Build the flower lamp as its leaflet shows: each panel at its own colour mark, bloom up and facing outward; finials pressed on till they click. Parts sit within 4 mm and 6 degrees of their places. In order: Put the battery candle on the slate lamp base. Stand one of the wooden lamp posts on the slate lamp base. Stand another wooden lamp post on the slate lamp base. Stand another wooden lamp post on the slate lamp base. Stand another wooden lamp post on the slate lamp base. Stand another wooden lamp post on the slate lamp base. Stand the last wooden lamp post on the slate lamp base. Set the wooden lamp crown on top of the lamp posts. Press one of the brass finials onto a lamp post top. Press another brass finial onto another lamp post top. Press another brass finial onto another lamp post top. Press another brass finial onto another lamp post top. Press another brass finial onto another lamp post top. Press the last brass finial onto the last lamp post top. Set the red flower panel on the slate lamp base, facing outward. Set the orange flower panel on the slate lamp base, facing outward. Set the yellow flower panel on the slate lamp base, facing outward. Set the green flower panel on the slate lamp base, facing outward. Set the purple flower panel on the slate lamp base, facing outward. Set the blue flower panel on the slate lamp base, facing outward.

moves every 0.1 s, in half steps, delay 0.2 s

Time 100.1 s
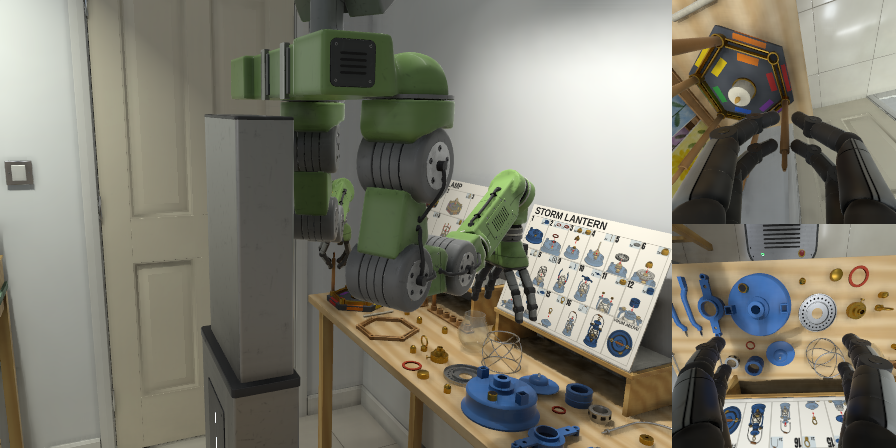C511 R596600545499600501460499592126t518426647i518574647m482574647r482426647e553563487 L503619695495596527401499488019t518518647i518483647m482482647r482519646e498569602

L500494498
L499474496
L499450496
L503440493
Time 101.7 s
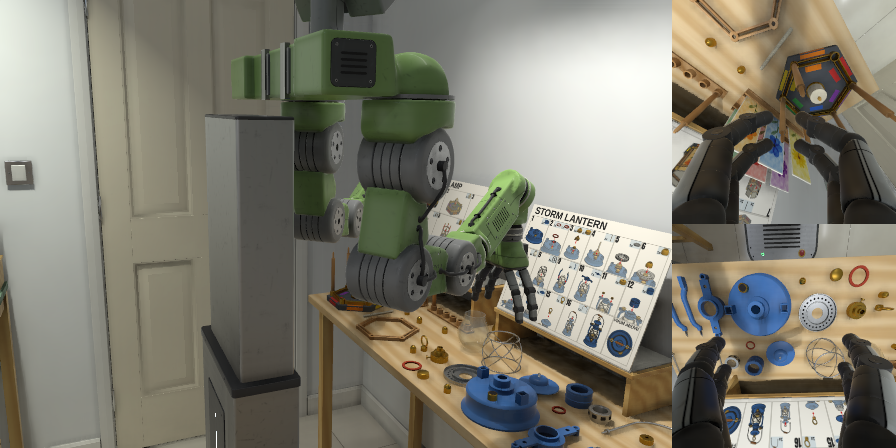C511 R596600545499600501460499592126t518426647i518574647m482574647r482426647e552563487 L544605684511596524411499545024t518520647i518480647m482479647r482520647e512564598

L603504472500540500500
L599506475500542500500
L590510478500540498500
L562516485502530498500
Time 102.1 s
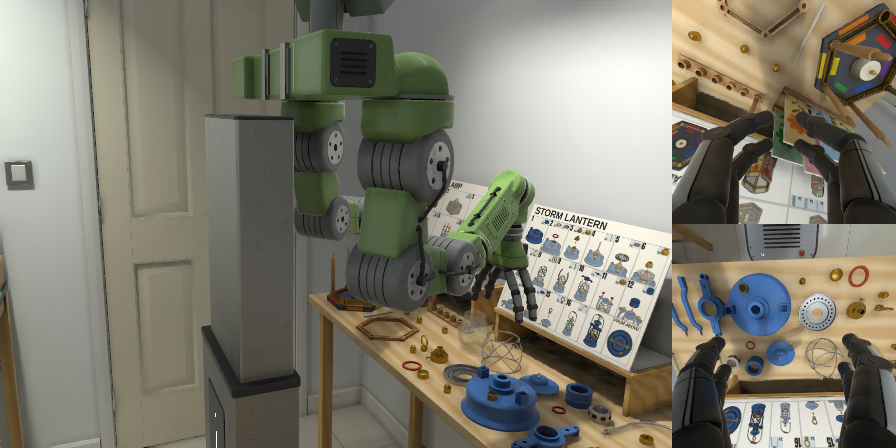C511 R596600545499600501460499592126t518426647i518574647m482574647r482426647e552563487 L567607678517597520427499569024t518520647i518480647m482479647r482520647e521562600

L535520490502516498500
L513514494500506498500
hold
hold
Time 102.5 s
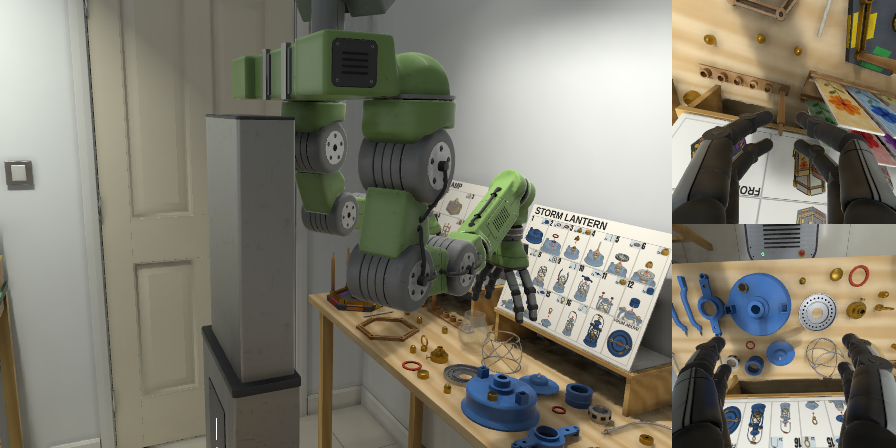C511 R596600545499600501460499592126t518426647i518574647m482574647r482426647e552563487 L579611676521597516441499581024t518520647i518480647m482479647r482520647e525561601

L497498496502500500500
hold
hold
L500514500
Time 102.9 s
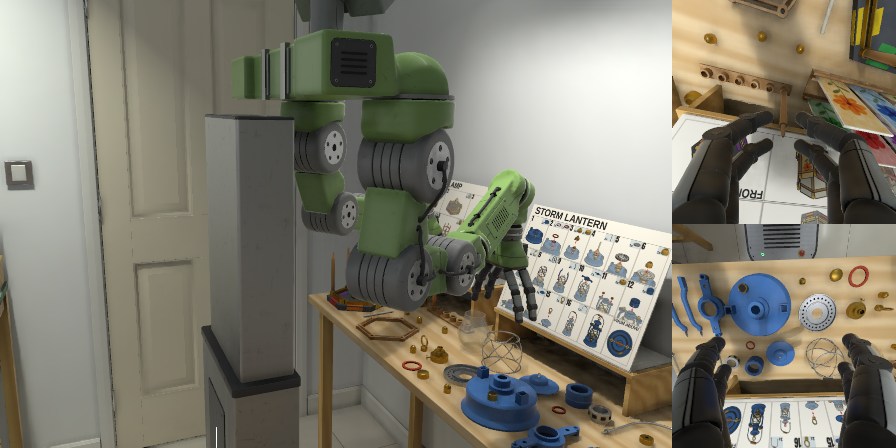C511 R596600545499600501460499591126t518426647i518574647m482574647r482426647e552563487 L579611676521596516442499581024t518520647i518480647m482479647r482520647e525562601

L502532500
L502538500
L502536498
L499532496
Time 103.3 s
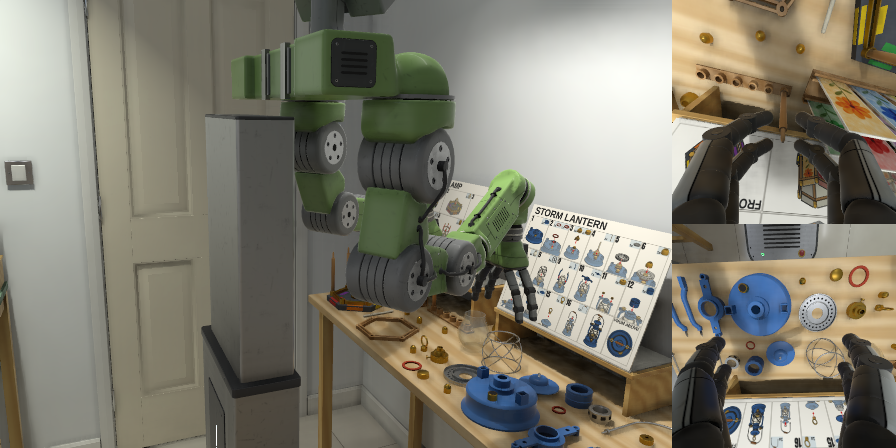C511 R596600545499600501460499592126t518426647i518574647m482574647r482426647e552563487 L580616676521596516442499581024t518520647i518480647m482479647r482520647e525563601

L499524496
L497512496
hold
hold
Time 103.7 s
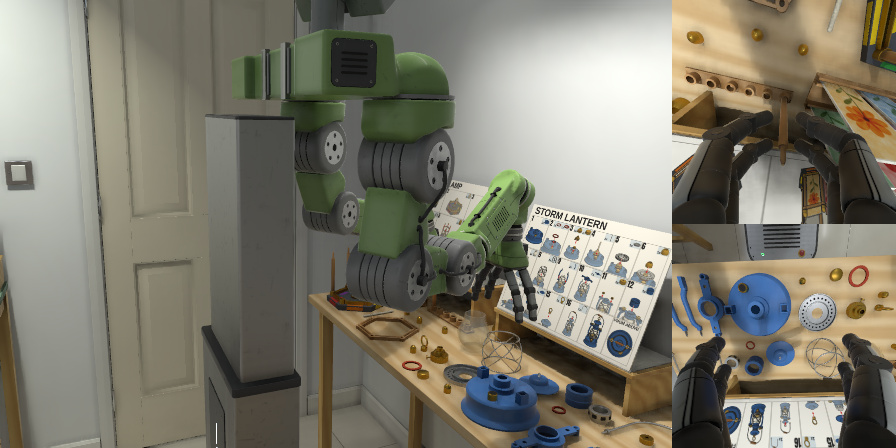C511 R596600545499600501460499592126t518426647i518574647m482574647r482426647e552563487 L580622676521596516442499581024t518520647i518480647m482479647r482520647e525565601

L500498498
hold
Lt500497500i500503500m500503500r500497500
Lt500495500i500505500m500505500r500495500
Lt500495500i500505500m500505500r500495500
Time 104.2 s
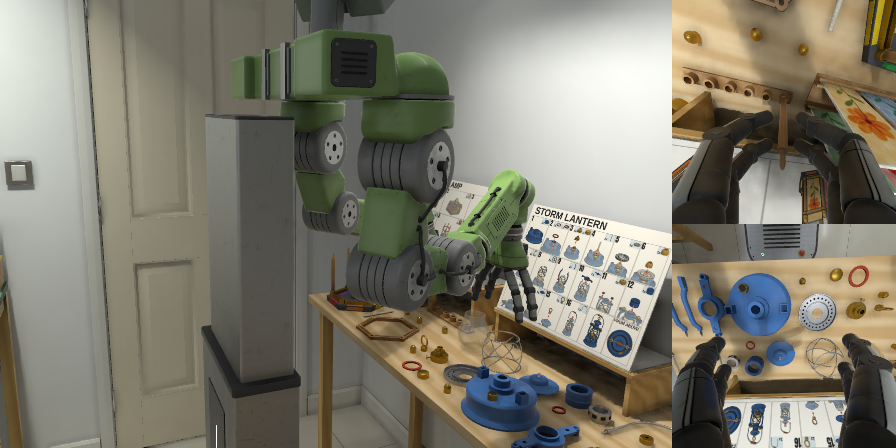C511 R596600545499600501460499592126t518426647i518574647m482574647r482426647e552563487 L580623677521596516442499581022t518519647i518481647m482480647r482520647e525565601

Lt500495500i500505500m500505500r500495500
Lt500495500i500505500m500505500r500495500
Lt500495500i500505500m500505500r500495500
Lt500495500i500506500m500505500r500495500
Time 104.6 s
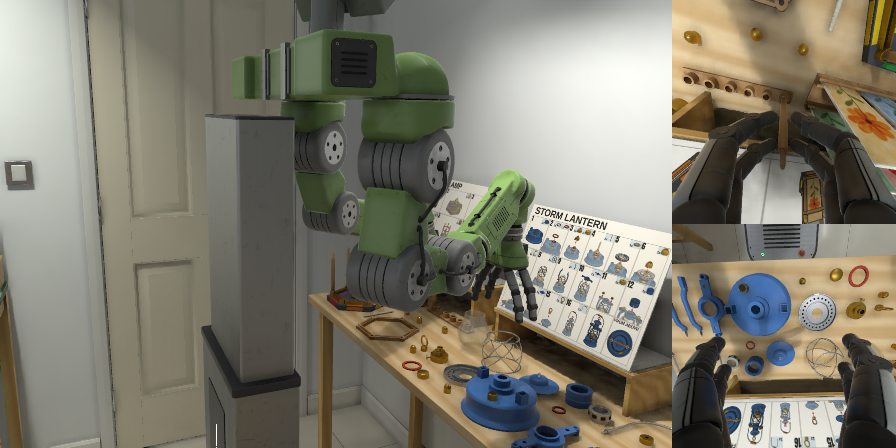C511 R596600545499600501460499592126t518426647i518574647m482574647r482426647e552563487 L580622676521596516442499581009t518512647i518487647m482486647r482514647e525565601

Lt500495500i500506500m500501500r500499500
Lt500495500i500506500
Lt500498499i500503498m500506498r500494498
Lt500496497i500508496m500512496r500489496
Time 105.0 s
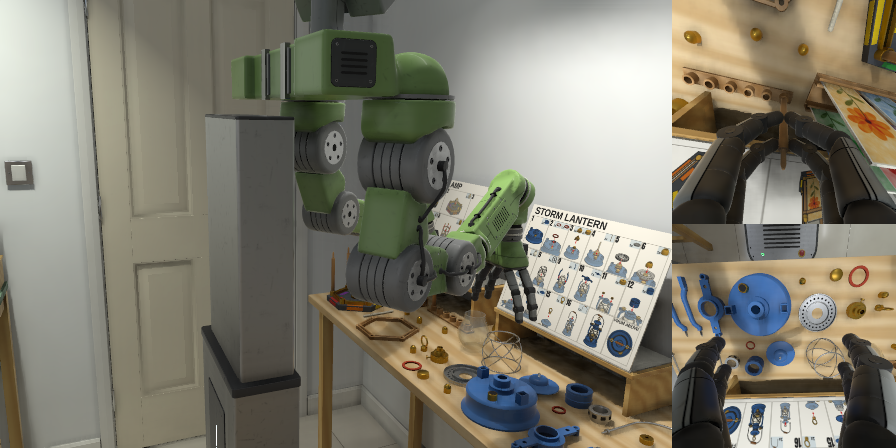C511 R596600545499600501460499592126t518426647i518574647m482574647r482426647e552563487 L580622676521596516442499581000t518506647i518492647m482487647r482513647e525565601

Lt500492495i500513493m500517493r500483493
Lt500490495i500515492m500518491r500481491
hold
hold
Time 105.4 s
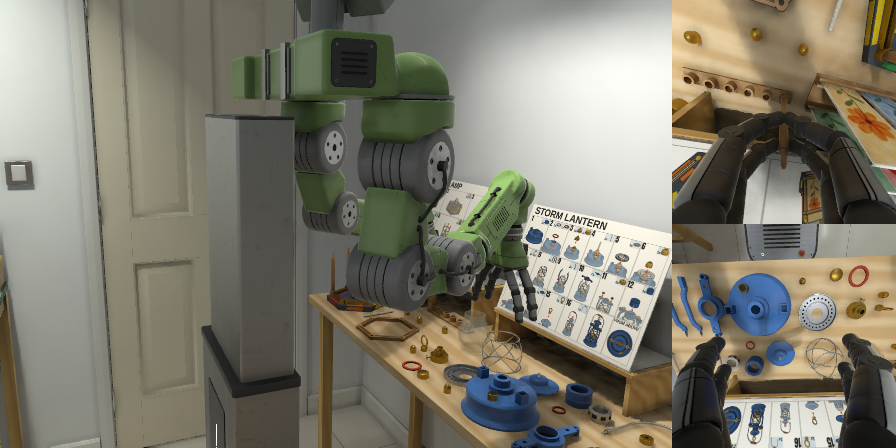C511 R596600545499600501460499592126t518426647i518574647m482574647r482426647e552563487 L580623677521596516442499581000t518505646i518494646m482489647r482511647e525565601

Lm500517492
L499486496
L500466498
L497456494
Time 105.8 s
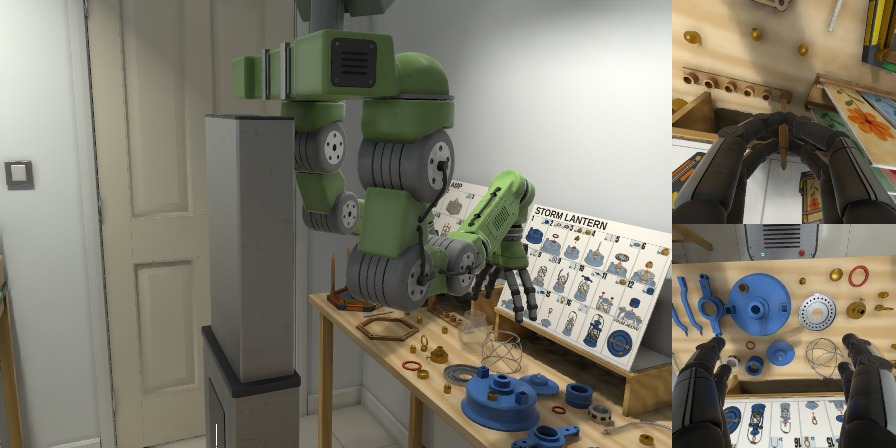C511 R596600545499600501460499592126t518426647i518574647m482574647r482426647e552563487 L580622676521596516442499581000t518505646i518494646m482489646r482510647e525565600

L490460490
L475472476500498500500
L459484461500494500500
L434496449500492500500r500483492
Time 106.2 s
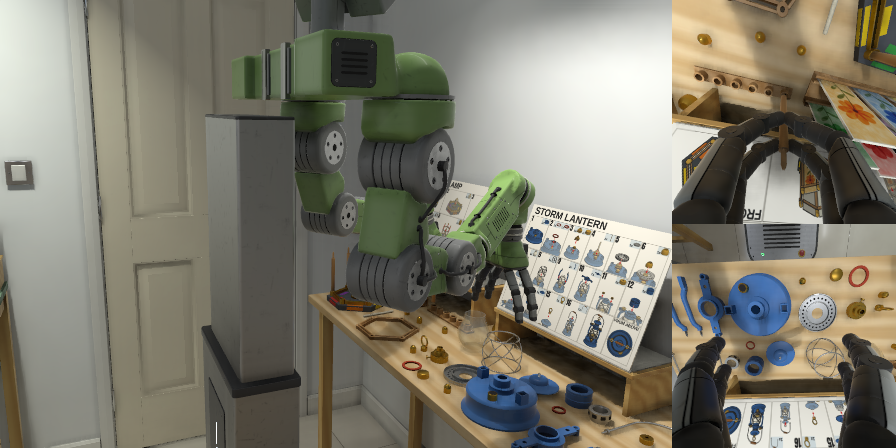C511 R596600545499600501460499592126t518426647i518574647m482574647r482426647e552563487 L578614675521596517441499581000t518505646i518494646m482489646r482510647e523564598

L412498450500490500500
L398498461498488500500
L393498478498488500500
L389496493498490500500
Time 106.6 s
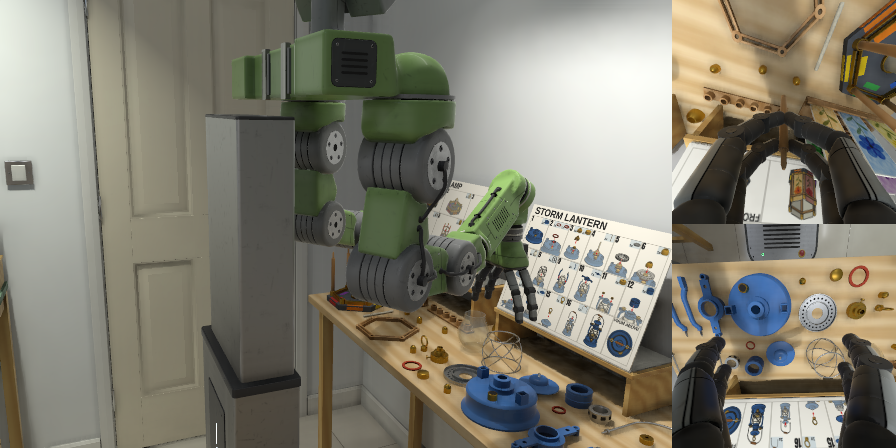C511 R596600544499600501460499591126t518426647i518574647m482574647r482426647e552563487 L561613665520596519435499576000t518505646i518494646m482489646r482510647e512572587

L387494502498490500500
L385492506498490500500
L383490506500490500500
L386490512500490502500
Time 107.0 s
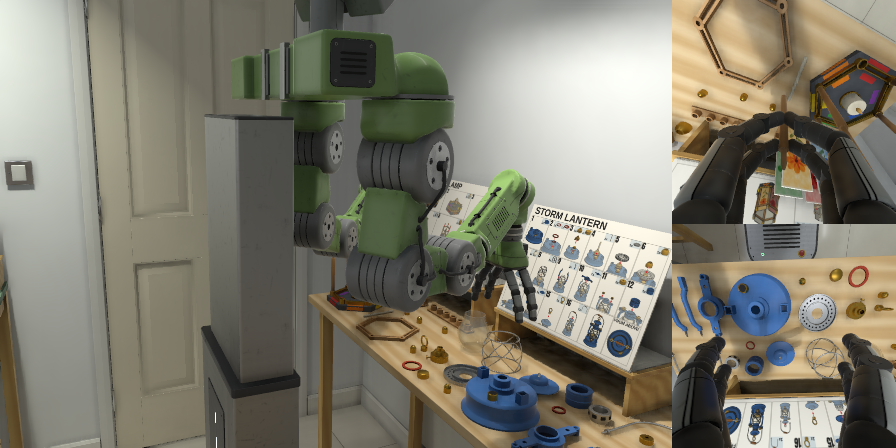C511 R596600545499600501460499592126t518426647i518574647m482574647r482426647e553563487 L537612665519596520430500571000t518505646i518494646m482490646r482510647e502574581

L390490523500488502500
L405494537500488502500
L425496548500488500500
L449504545500490500500
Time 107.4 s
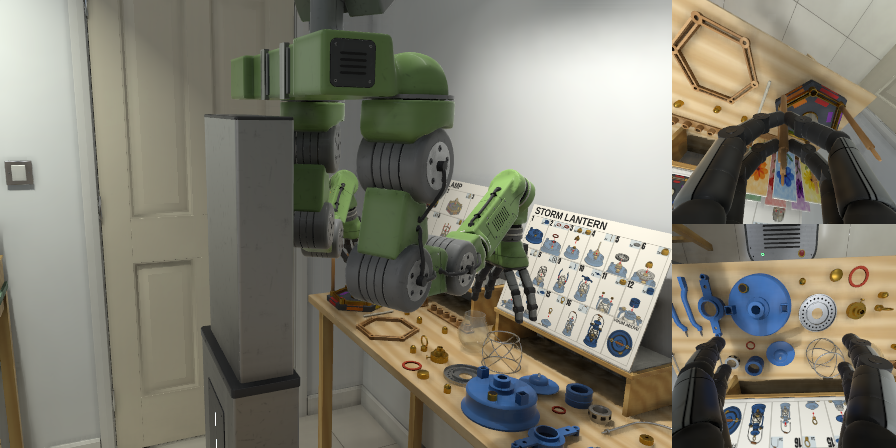C511 R596600544499600501460499592126t518426647i518574647m482574647r482426647e553563487 L515611670518596521424499565000t518505646i518494646m482490646r482510647e496573583

L471514529
L486516513500498502500
hold
hold
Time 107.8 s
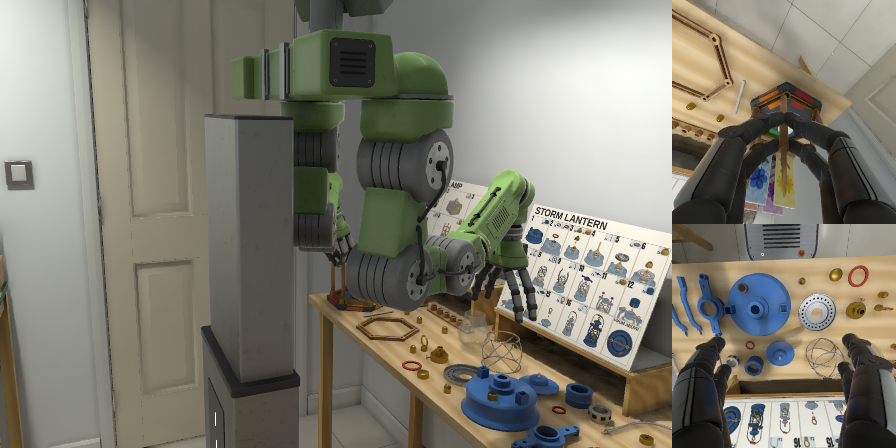C511 R596600545499600501460499592126t518426647i518574647m482574647r482426647e553563487 L507614678517596521422500562000t518505646i518494646m482490646r482510647e494573588

hold
hold
hold
hold
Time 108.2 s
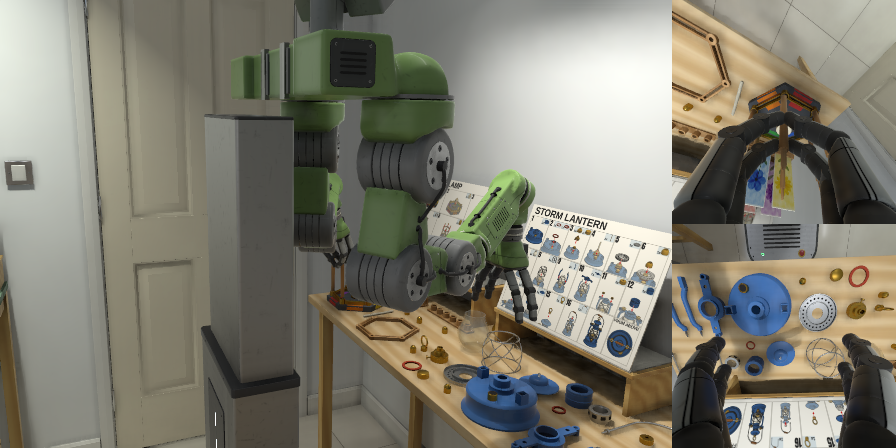C511 R596600544499600501460499592126t518426647i518574647m482574647r482426647e553563487 L507613678516596522421499562000t518505646i518494646m482490646r482510647e494573588

L500500500
hold
hold
hold
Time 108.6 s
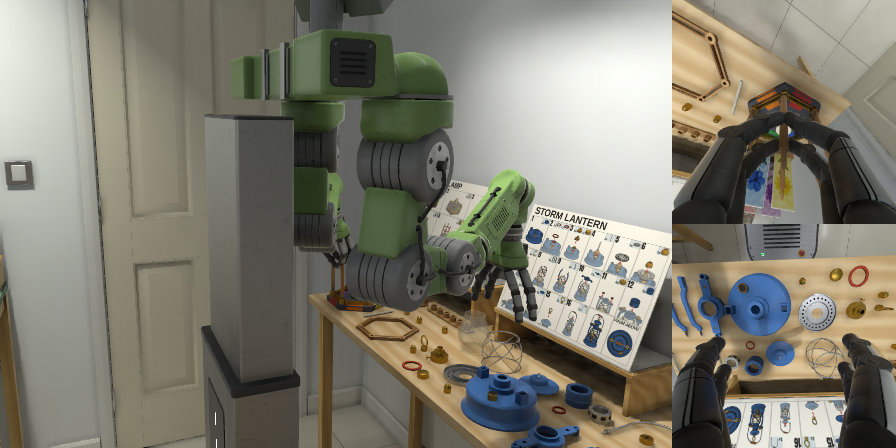C511 R596600545499600501460499592126t518426647i518574647m482574647r482426647e553563487 L507614678516596522421499562000t518505646i518494646m482490646r482510647e494573589

hold
L500496500
L498498500
L498504500
L498506498
L499506496
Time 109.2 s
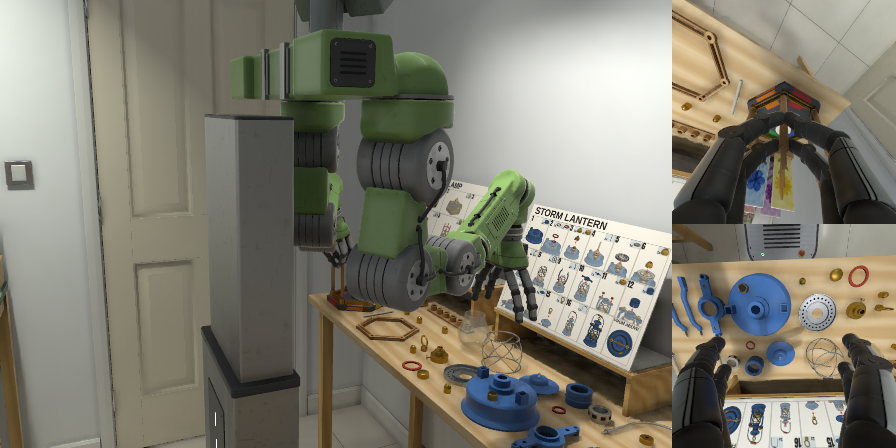C511 R596600545499600501460499592126t518426647i518574647m482574647r482426647e553563487 L507614678516596522422499562000t518505646i518494646m482490646r482510647e494573589

L499508496
L499508496
L500508498
L500510498
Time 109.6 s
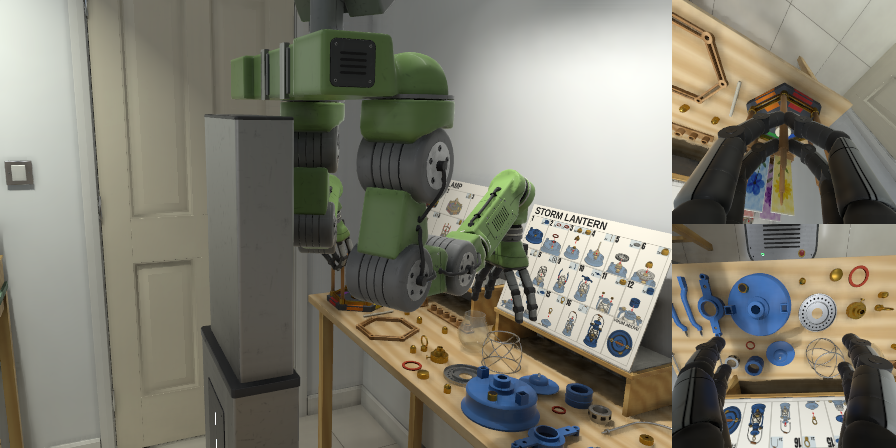C511 R596600545499600501460499592126t518426647i518574647m482574647r482426647e553563487 L507616678516596522421499562000t518505646i518494646m482490646r482510647e494574589

L500510498
L499508496
L499504496
hold
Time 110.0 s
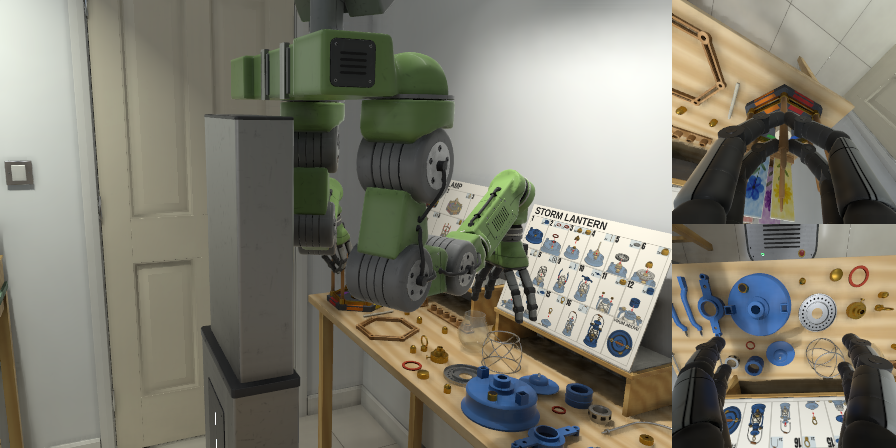C511 R596600545499600501460499592126t518426647i518574647m482574647r482426647e553563487 L507619678516596522421499562000t518505646i518494646m482490646r482510646e494574588

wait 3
Lt500493496i500511494m500515493r500485493
Lt500502499i500501498m500505497r500495497
Lt500511501i500490501m500495500r500506500
Lt500514501i500486501m500491500r500509500
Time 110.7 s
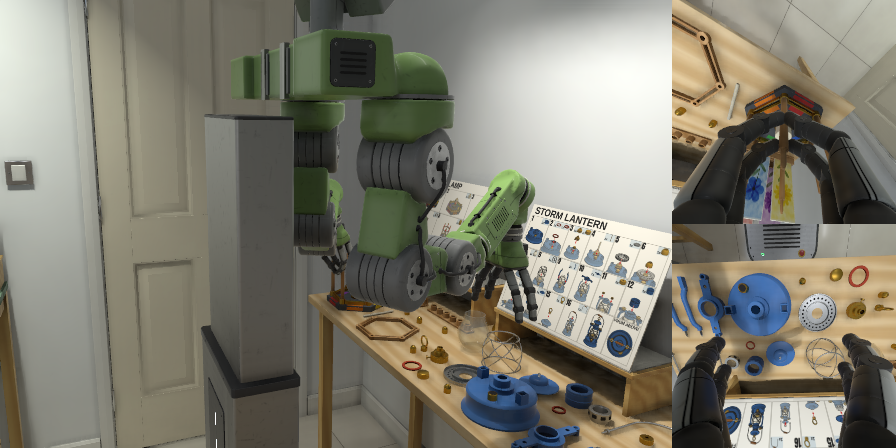C511 R596600545499600501460499592126t518426647i518574647m482574647r482426647e553563487 L507619678516596522421499562000t518506645i518494645m482489646r482511646e494575588

Lm500490500r500510500
Lm500494500r500506500
Lr500502500
hold
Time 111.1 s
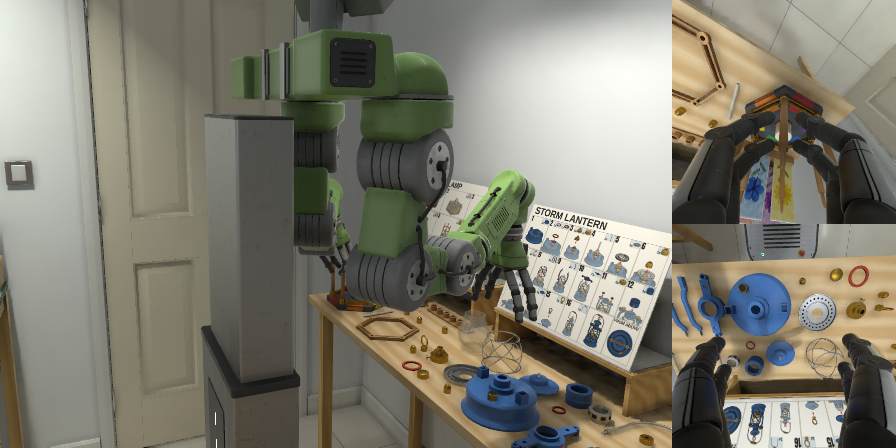C511 R596600545499600501460499592126t518426647i518574647m482574647r482426647e553563487 L507619678516596522421499562023t518520646i518481646m482480646r482520646e494575588

L500490498
L500476498
L499462496
L499452494
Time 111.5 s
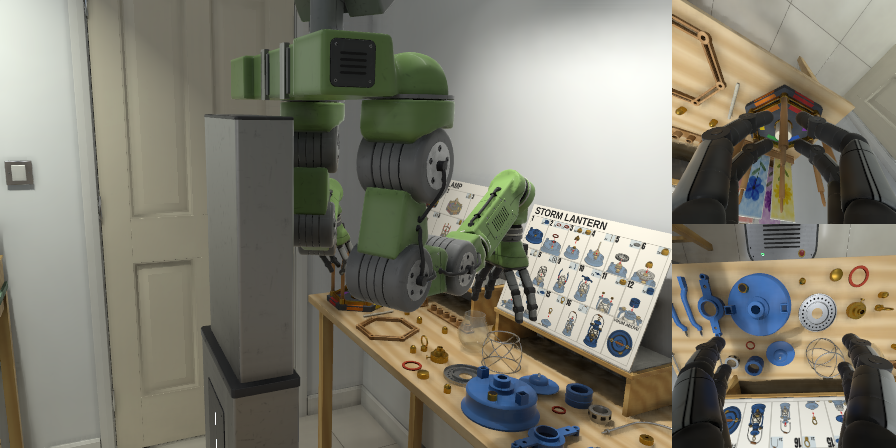C511 R596600545499600501460499592126t518426647i518574647m482574647r482426647e553563487 L507617678516596522421499562024t518520646i518480646m482480646r482520646e494574588

L499452494
L500460498
L500474500
hold
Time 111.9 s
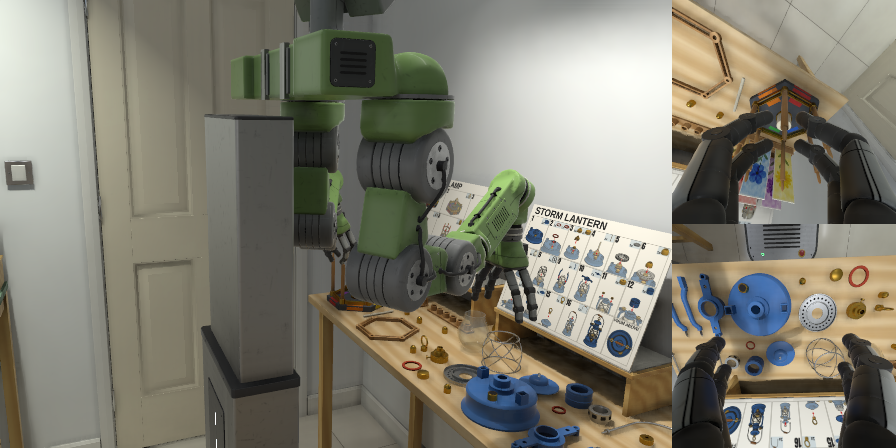C511 R596600545499600501460499592126t518426647i518574647m482574647r482426647e553563487 L507608678516596522421499562024t518520646i518480646m482480646r482520646e494570589

hold
hold
hold
hold
L499496496
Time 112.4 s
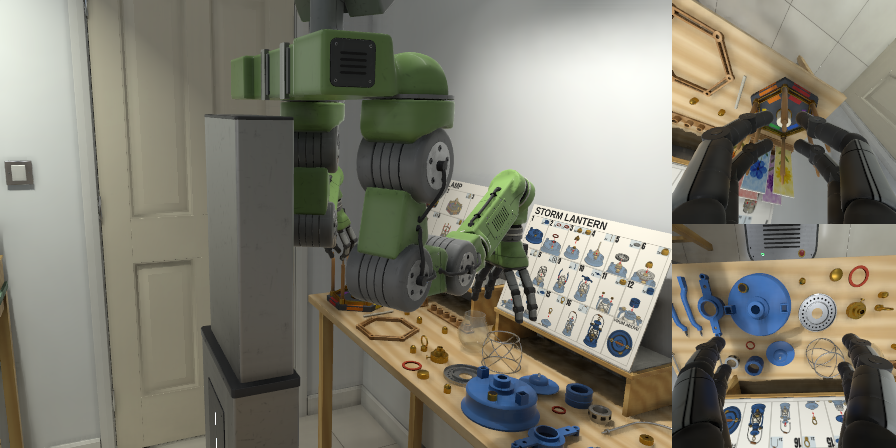C511 R596600545499600501460499592126t518426647i518574647m482574647r482426647e553563487 L507607678516596522421499562024t518520646i518480646m482480646r482520646e494569590

L497496496
hold
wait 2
L496508478498500502500t500506500i500493500m500494500r500506500
L498522456495498505500t500512500i500488500m500488500r500512500
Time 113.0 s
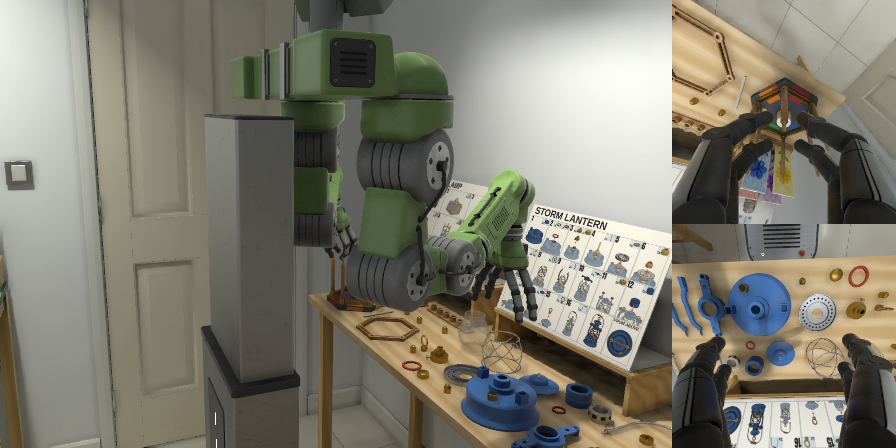C511 R596600545499600501460499592126t518426647i518574647m482574647r482426647e553563487 L507607678516596522421499562024t518520646i518480646m482480646r482520646e494569590

L516534438491498508500t500516500i500483500m500484500r500516500
L537544431489500508500t500517500i500482500m500482500r500518500
L555546433491500508500t500517500i500482500m500482500r500518500
L566548438491498506500t500517500i500482500m500482500r500518500
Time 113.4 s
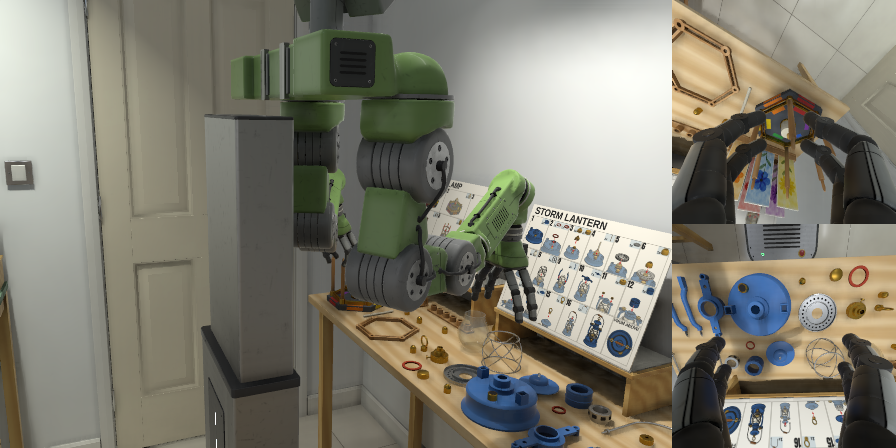C511 R596600545499600501460499592126t518426647i518574647m482574647r482426647e553563487 L509612669512598518421499561052t518535646i518467646m482466646r482533646e495573581

L573550441489498506500t500517500i500482500m500482500r500518500
L575550440489500506500t500517500i500482500m500482500r500518500
L575548440491500506500t500516500i500482500m500482500r500518500
L573546441491498506500t500511501i500485500m500485500r500515500
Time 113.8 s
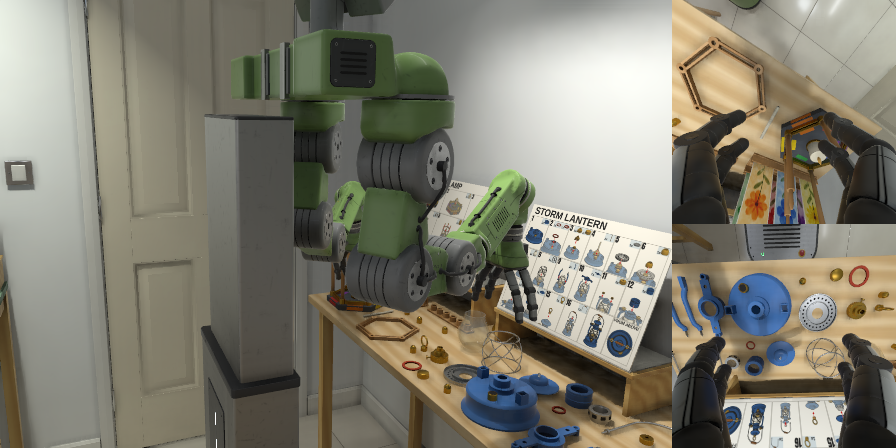C511 R596600545499600501460499592126t518426647i518574647m482574647r482426647e553563487 L524623656507599511420499560097t518557647i518444647m482444647r482556647e499576574

L571544439491498506500t500507501
L561542443491500506500t500505500
L539538459492500503500t500502499
L521532478496500501500t500501499
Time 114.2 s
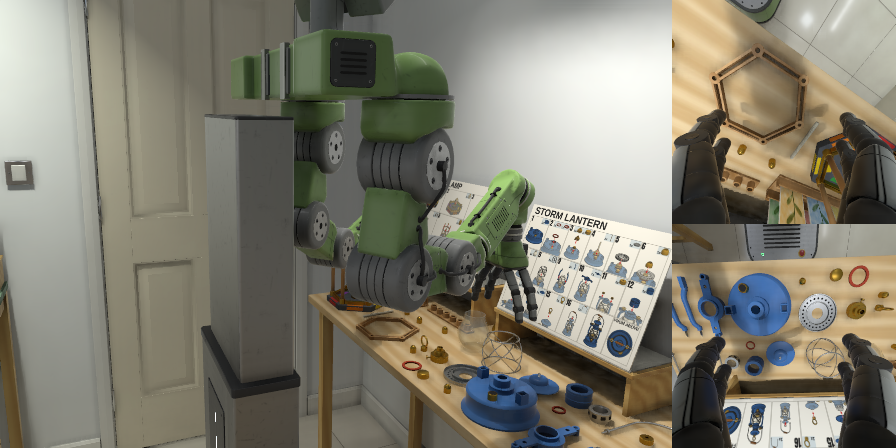C511 R596600545499600501460499592126t518426647i518574647m482574647r482426647e553563487 L539633643501600504420499560126t518572648i518426647m482426647r482574647e503578571

L507518491498500500500
hold
L500498498
hold
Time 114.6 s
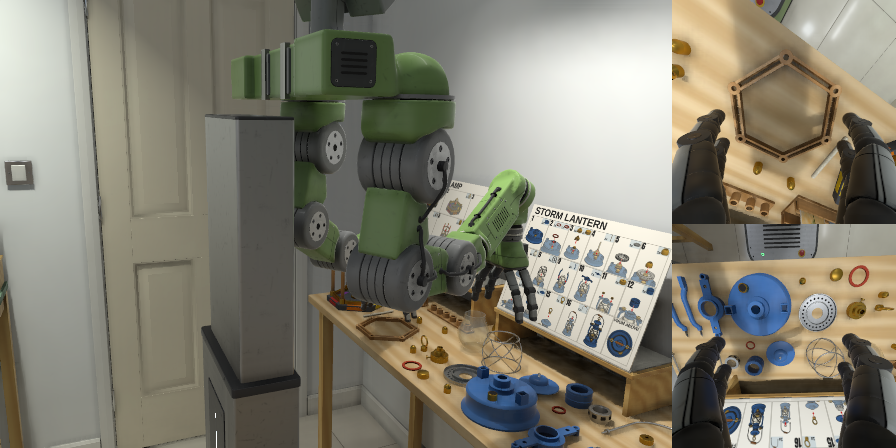C511 R596600545499600501460499591126t518426647i518574647m482574647r482426647e552563487 L543639639499600501420499560126t518574647i518426647m482426647r482574647e504579571

hold
Lt500505498i500496498m500496498r500504498
Lt500514492i500486492m500486492r500514492
Lt500521485i500477486m500478486r500523486
Lt500521483i500477484m500477484r500523484
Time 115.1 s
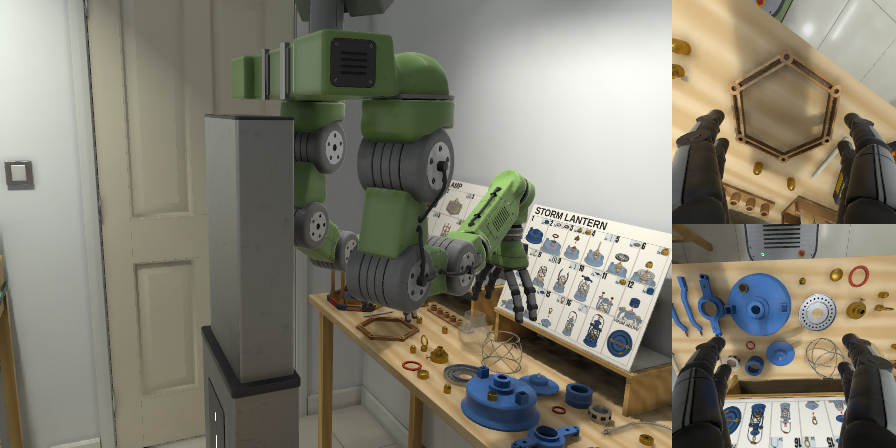C511 R596600545499600501460499592126t518426647i518574647m482574647r482426647e553563487 L543639639500600501420499560126t518580644i518421644m482421644r482579644e504579571

hold
hold
hold
hold
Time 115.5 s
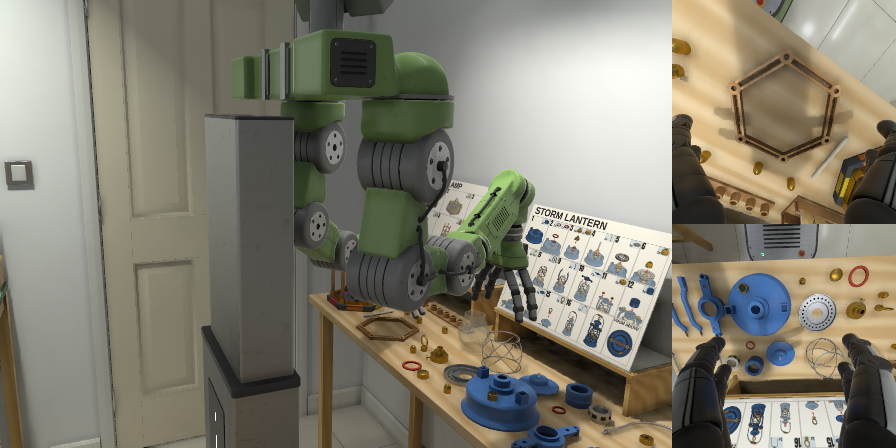C511 R596600545499600501460499592126t518426647i518574647m482574647r482426647e553563487 L543639639500600501420499560126t518601627i518399629m482398629r482601629e504579571

L498518498t500497502i500503502m500503502r500497502
L496540499t500498501
L496552499t500495503i500507505m500507505r500493505
L498550500500500498500t500499502i500501501m500501501r500499501
L498540498t500496504i500506504m500505504r500495504
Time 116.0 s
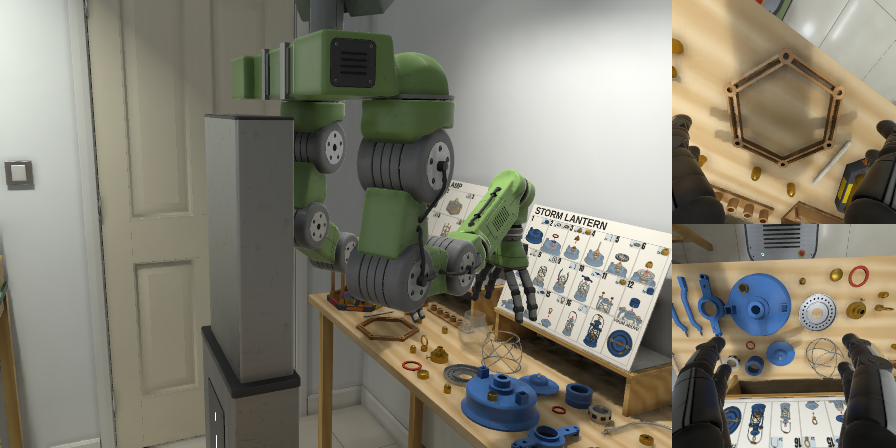C511 R596600545499600501460499592126t518426647i518574647m482574647r482426647e553563487 L543645639500600501420499560126t518598629i518401631m482401631r482599631e504581571

L498528498t500499501i500500499m500500499r500500499
L499514496t500497501i500504502m500504502r500496502
L499504496t500501499i500498498m500499498r500502498
Lm500498499
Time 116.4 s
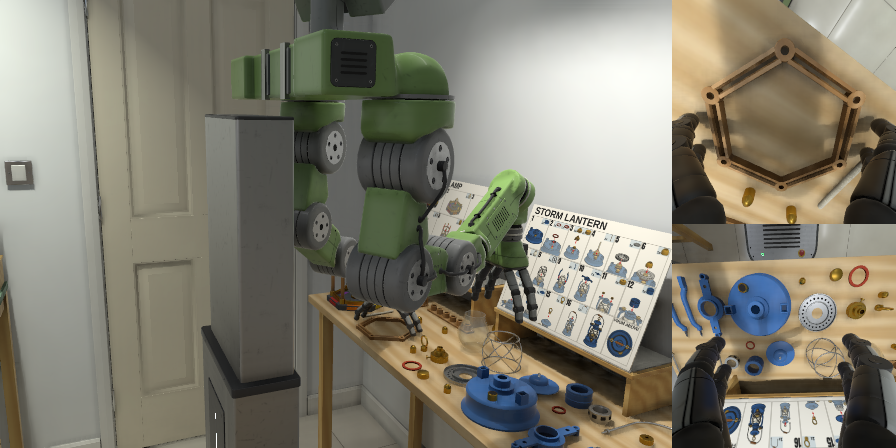C511 R596600545499600501460499592126t518426647i518574647m482574647r482426647e552563487 L543653640500600500420500560126t518595632i518405634m482405633r482595634e504583572

hold
Lt500499502i500503502m500504502r500497502
Lt500493506i500509506m500511507r500491506
Lt500488510i500512509m500512508r500488509
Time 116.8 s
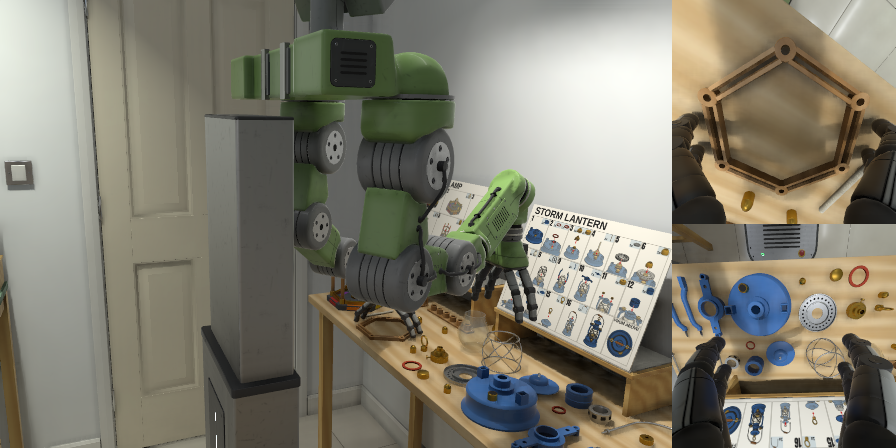C511 R596600545499600501460499592126t518426647i518574647m482574647r482426647e553563487 L543653639500600501420500560126t518596631i518406633m482405633r482596633e504583572

Lt500488509i500507505r500490507
Lt500495504i500506504m500505504r500493505
Lt500497501i500508504m500506503r500492504
Lt500492503i500516507m500514506r500485506
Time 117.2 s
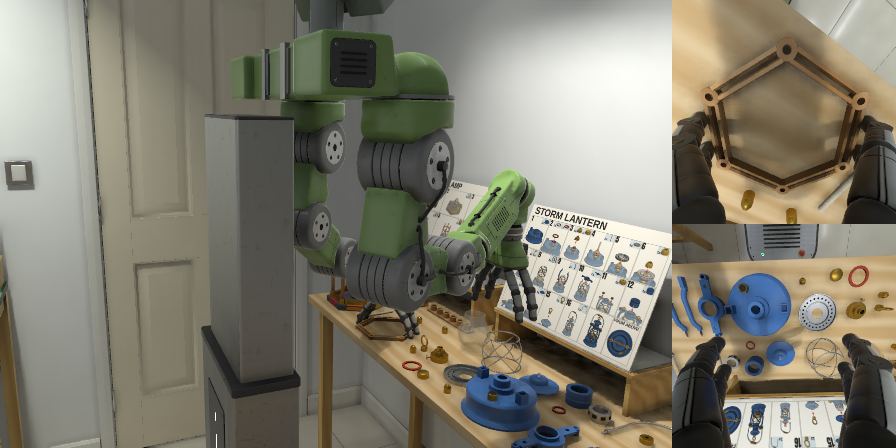C511 R596600545499600501460499591126t518426647i518574647m482574647r482426647e553563487 L543653639500600501420500560126t518587639i518413639m482413639r482587639e504583572

Lt500487505i500523509m500522508r500477508
Lt500486506i500524509m500522508r500476509
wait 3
L498482498
L496460499
L497432505
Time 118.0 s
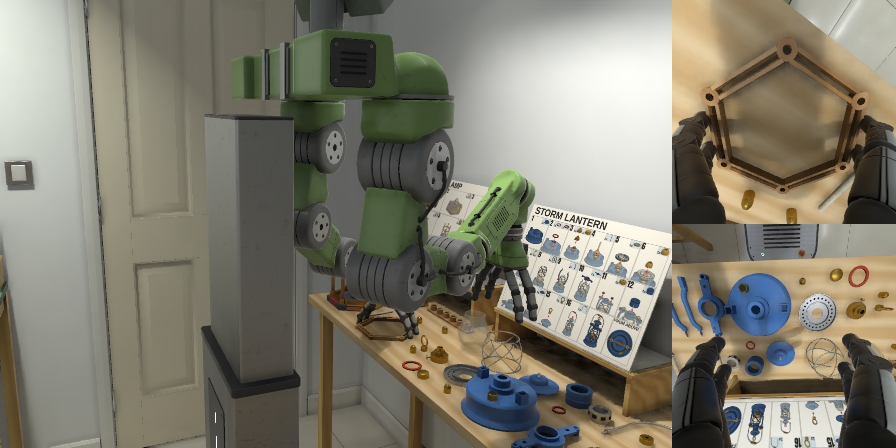C511 R596600545499600501460499592126t518426647i518574647m482574647r482426647e553563487 L543652639500600501420500560126t518586639i518415640m482415640r482586639e504582572

L495414509
L496402513
L495394517500502502500
L494392521
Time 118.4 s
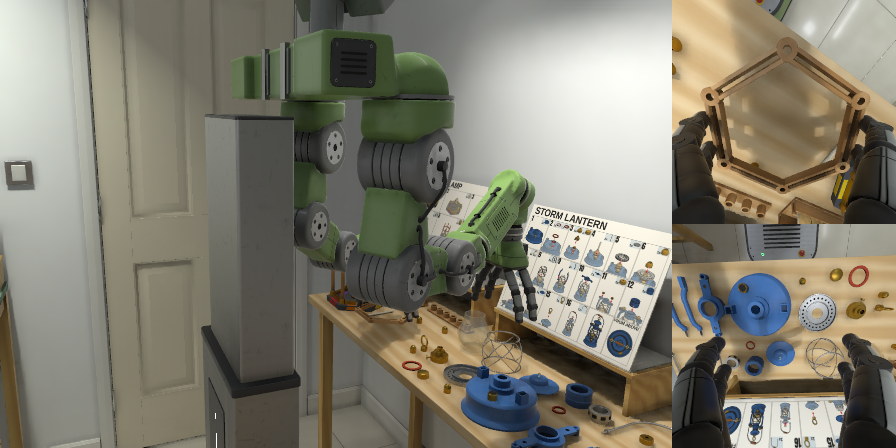C511 R596600545499600501460499592126t518426647i518574647m482574647r482426647e552563487 L542635641501600501420500560126t518586639i518415640m482415640r482586639e504577572

L491394528
L487400543e515454548
L482412560498502500500
L476438581
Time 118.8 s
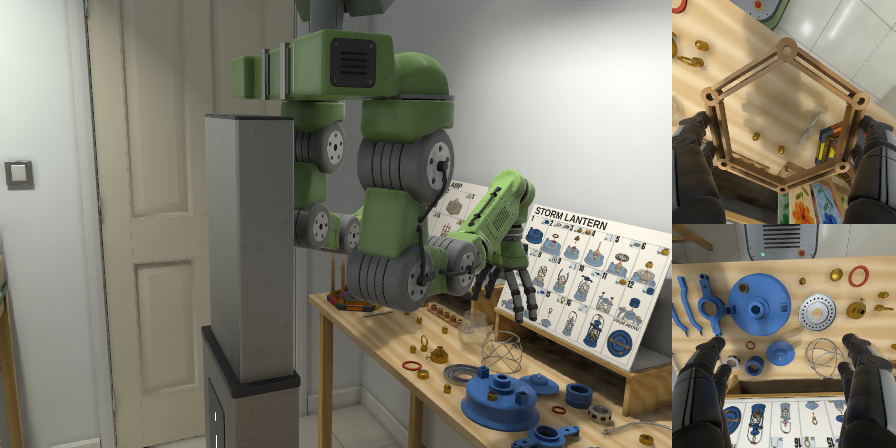C511 R596600545499600501460499592126t518426647i518574647m482574647r482426647e553563487 L540614648500600502420499560126t518586639i518415640m482415640r482586639e506568579

L468462597
L465482604
L463492604
L463498604
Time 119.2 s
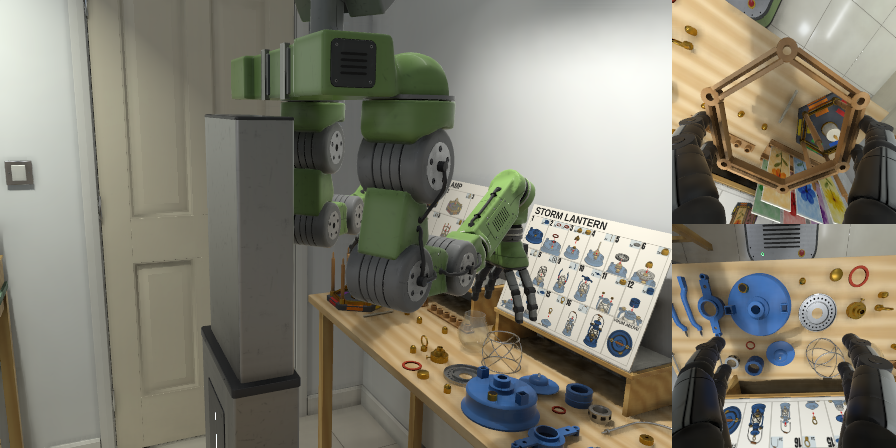C511 R596600545499600501460499592126t518426647i518574647m482574647r482426647e552563487 L534605668500600500421500561126t518586639i518415640m482415640r482586639e509559596

L465498600
L468496595
L472498584
L476500559506502501500
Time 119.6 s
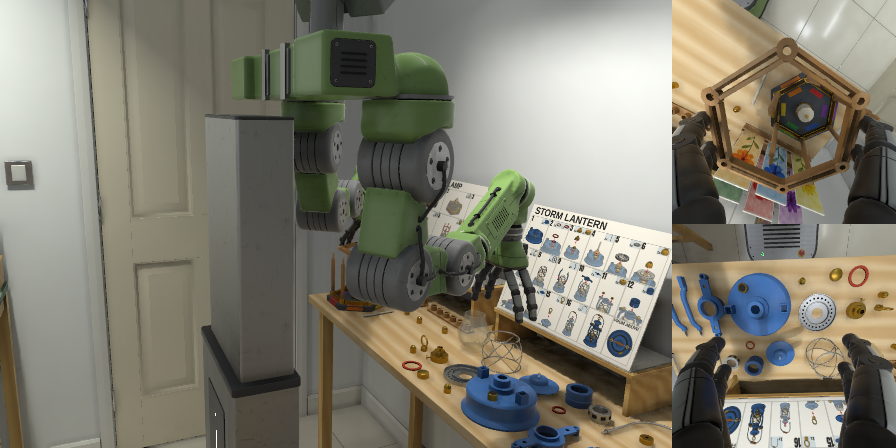C511 R596600545499600501460499591126t518426647i518574647m482574647r482426647e552563487 L527605690500600499421501561126t518586639i518415640m482415640r482586639e509551615

L482504534
L488514512
L494520501
L497516494502500500500
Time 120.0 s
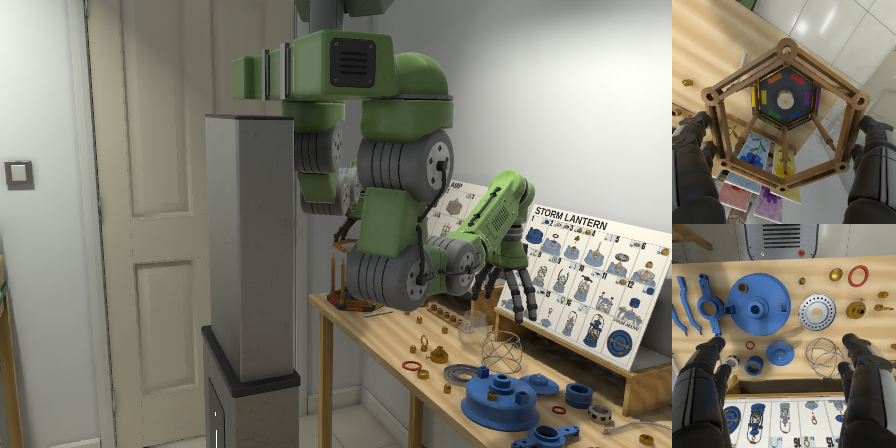C511 R596600545499600501460499591126t518426647i518574647m482574647r482426647e552563487 L523606699500600501421499562126t518586639i518415640m482415640r482586639e508547622

hold
hold
hold
hold
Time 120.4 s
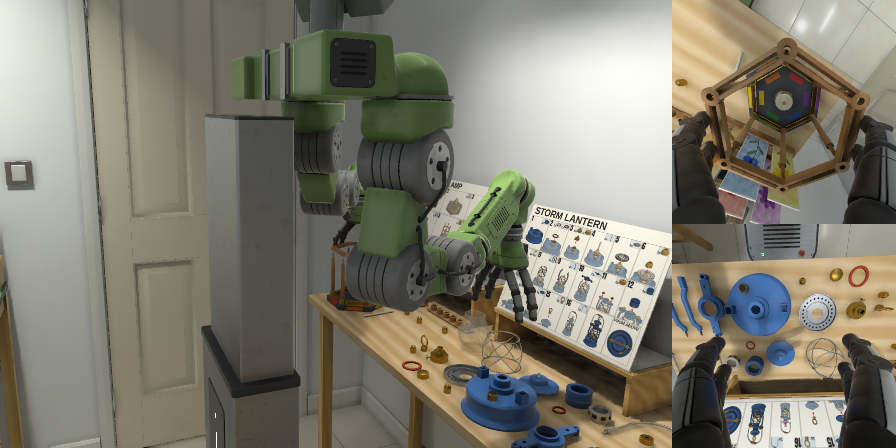C511 R596600545499600501460499592126t518426647i518574647m482574647r482426647e552563487 L523609699500600501421499562126t518586639i518415640m482415640r482586639e507549621

L499498494
hold
L497502494500500498500
L497508494
L497510494
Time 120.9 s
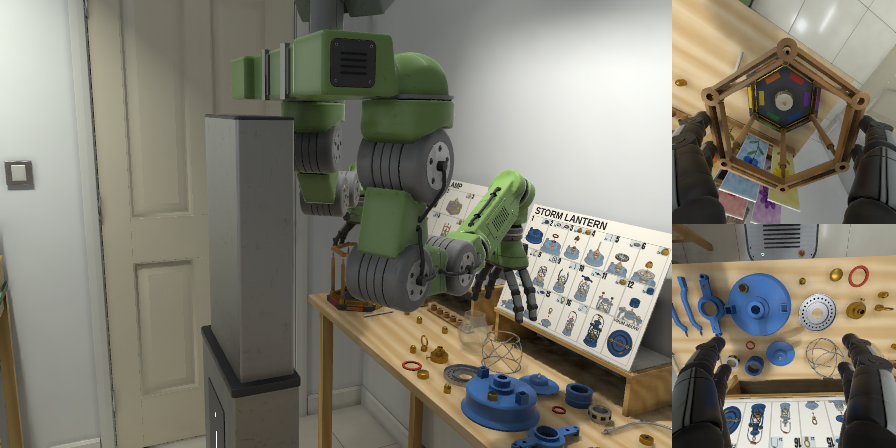C511 R596600545499600501460499592126t518426647i518574647m482574647r482426647e552563487 L523609699500600501421499562126t518586639i518415640m482415640r482586639e507549621

L497510496
L498508498
L499508496
L499508494
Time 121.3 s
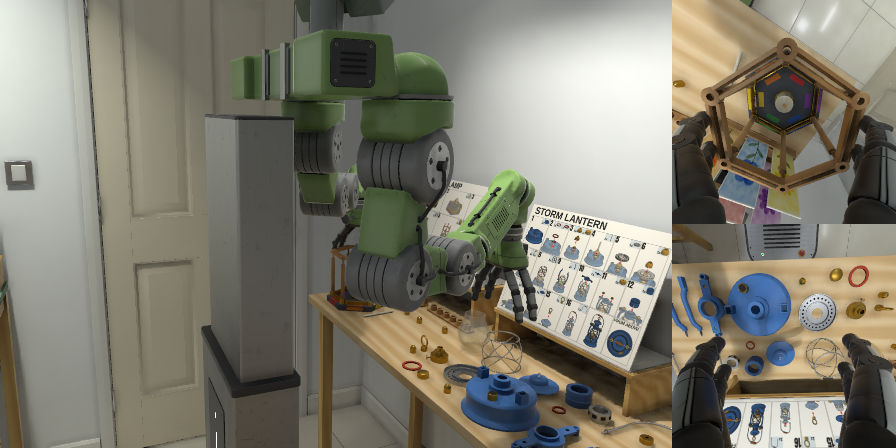C511 R596600545499600501460499592126t518426647i518574647m482574647r482426647e552563487 L523612699501600501421500562126t518586639i518415640m482415640r482586639e507550621

L499508494
L499508496
L500508498
L500510498
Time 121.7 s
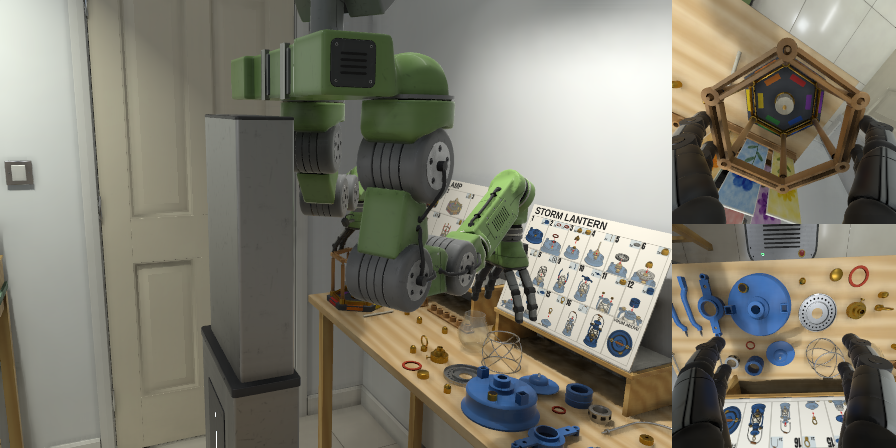C511 R596600545499600501460499592126t518426647i518574647m482574647r482426647e552563487 L523614698501600501421500562126t518586639i518415640m482415640r482586639e507552621

L497510496
hold
L499498496
hold
